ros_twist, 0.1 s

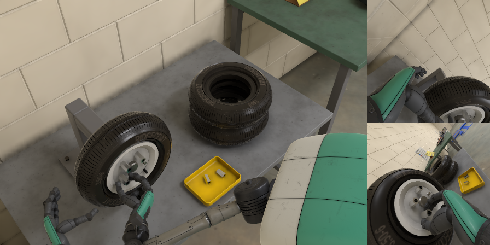R 593 -9 256, 99 -16 0, -16 -98 -15, 29, tips 16 25 124, 23 69 126, 6 69 126, -10 41 65, -22 39 59. L 646 126 274, 19 -98 -1, -98 -19 1, 96, tips 15 21 118, 21 -115 119, 4 -115 120, -13 -116 117, -28 -113 96. Base. Camera 25 358 1208, 45 -50 -74, -77 -64 -4

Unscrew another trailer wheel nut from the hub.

right_twist: {linear: {x: 0.001, y: 0.001, z: -0.010}, angular: {x: 2.17, y: -0.29, z: -0.02}}
right_gripper: {position: 0.030}
right_thumb: {thumb_x: 0.000, thumb_y: 0.000, thumb_z: 0.000}
right_index: {index_x: 0.000, index_y: 0.000, index_z: 0.000}
right_middle: {middle_x: 0.000, middle_y: 0.000, middle_z: 0.000}
right_ring: {ring_x: 0.000, ring_y: 0.000, ring_z: 0.000}
right_little: {little_x: 0.000, little_y: 0.000, little_z: 0.000}
left_twist: {linear: {x: 0.000, y: 0.000, z: 0.000}, angular: {x: 0.00, y: 0.00, z: 0.00}}
left_gripper: {position: 0.096}
left_thumb: {thumb_x: 0.000, thumb_y: 0.000, thumb_z: 0.000}
left_index: {index_x: 0.000, index_y: 0.000, index_z: 0.000}
left_middle: {middle_x: 0.000, middle_y: 0.000, middle_z: 0.000}
left_ring: {ring_x: 0.000, ring_y: 0.000, ring_z: 0.000}
left_little: {little_x: 0.000, little_y: 0.000, little_z: 0.000}
cmd_vel: {linear: {x: 0.000, y: 0.000}, angular: {z: 0.00}}
